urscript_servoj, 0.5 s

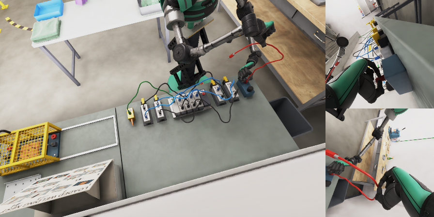R joints 61 31 -27 92 93 -88 -89, 527 -83 423, 57 36 -74, -53 85 1, 0, tips 17 38 108, 19 53 109, 7 46 62, -10 43 56, -22 42 51. L joints 37 24 -63 61 -21 43 -20, 537 -29 79, 79 -59 -15, 58 81 -13, 2, tips 15 -34 107, 19 -57 109, 7 -45 62, -11 -43 56, -22 -41 51. Torso joints 370. Base. Camera 705 -821 992, -40 23 -89, 65 75 -9
servoj([1.0730, 0.5347, -0.4778, 1.6125, 1.6225, -1.5425, -1.5477]) # right
rq_move(255) # right
set_thumb([0.017, 0.038, 0.108]) # right
set_index([0.019, 0.053, 0.109]) # right
set_middle([0.007, 0.046, 0.062]) # right
set_ring([-0.010, 0.043, 0.056]) # right
set_little([-0.022, 0.042, 0.051]) # right
servoj([0.6466, 0.4254, -1.1065, 1.0718, -0.3639, 0.7517, -0.3511]) # left
rq_move(250) # left
set_thumb([0.015, -0.034, 0.107]) # left
set_index([0.019, -0.057, 0.109]) # left
set_middle([0.007, -0.045, 0.062]) # left
set_ring([-0.011, -0.043, 0.056]) # left
set_little([-0.022, -0.041, 0.051]) # left
set_torso([0.370])
set_base([0.000, 0.000, 0.0000])

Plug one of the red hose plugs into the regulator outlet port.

servoj([1.0735, 0.5337, -0.4787, 1.6099, 1.6221, -1.5424, -1.5490]) # right
set_thumb([0.018, 0.048, 0.102]) # right
set_index([0.021, 0.043, 0.103]) # right
set_ring([-0.011, 0.043, 0.056]) # right
set_little([-0.021, 0.042, 0.050]) # right
servoj([0.6510, 0.4296, -1.1090, 1.0809, -0.3642, 0.7457, -0.3413]) # left
rq_move(255) # left
set_thumb([0.015, -0.049, 0.097]) # left
set_index([0.022, -0.042, 0.098]) # left
set_little([-0.021, -0.041, 0.052]) # left
set_base([0.000, 0.000, -0.0005])
